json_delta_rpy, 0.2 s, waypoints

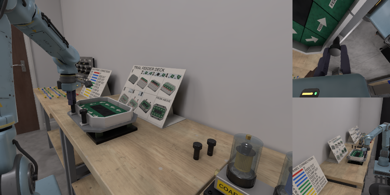R 295 316 120, -1 0 -100, -63 -77 1, 26. Base. Camera 124 -380 315, 64 73 -26, 75 -66 2

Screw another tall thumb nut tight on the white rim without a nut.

{"arm": {"position": {"x": -3.2, "y": 3.3, "z": 0.0}, "rotation": {"roll": -0.5, "pitch": -0.1, "yaw": -24.4}, "grip": 0.00}}
